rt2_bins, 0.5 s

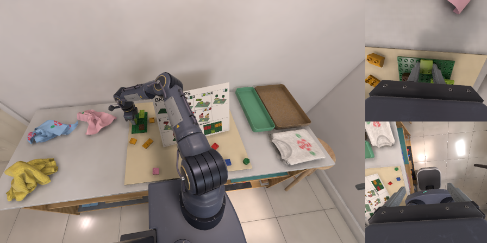R 375 32 485, 0 0 -100, 0 -100 0, 110. L -246 671 38, 0 1 -100, 3 100 1, 30. Base. Head 82 55. Camera -20 74 832, 8 57 -82, 99 -14 0

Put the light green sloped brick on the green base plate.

0 128 128 128 128 128 128 0 129 128 124 128 128 129 255 128 128 128 128 128
